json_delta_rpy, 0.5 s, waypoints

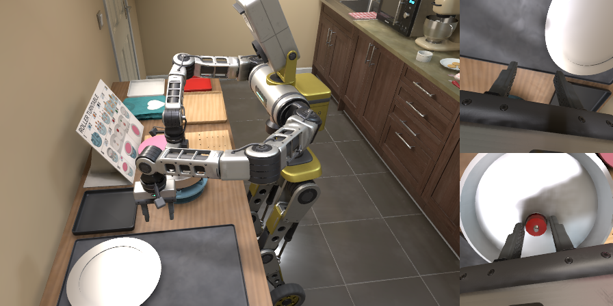R 429 12 107, 0 0 -100, -37 -93 0, 41. L 522 302 164, 1 0 -100, 99 -15 1, 60. Base. Camera 506 1025 921, -21 -77 -60, -96 26 0

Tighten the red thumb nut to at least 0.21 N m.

{"right": {"position": {"x": -0.2, "y": 0.6, "z": 0.0}, "rotation": {"roll": 0.1, "pitch": 0.2, "yaw": 62.6}}, "left": {"position": {"x": 0.1, "y": -0.2, "z": 0.1}, "rotation": {"roll": -0.1, "pitch": -0.4, "yaw": 0.1}}, "base": {"forward": -0.3, "left": 0.0, "turn_left": 0.0}}
